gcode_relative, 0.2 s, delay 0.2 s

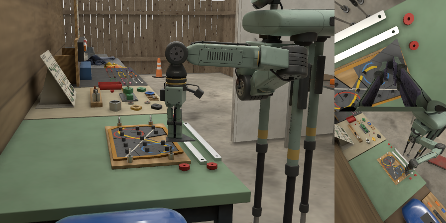R 610 303 92, 0 1 -100, 39 92 1, 12. Base. Camera 864 1446 428, -19 -96 -22, -98 19 0

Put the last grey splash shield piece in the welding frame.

G91 G1 X3.8 Y-38.5 Z-0.1 A-0.1 B-0.1 C19.7 S0.0
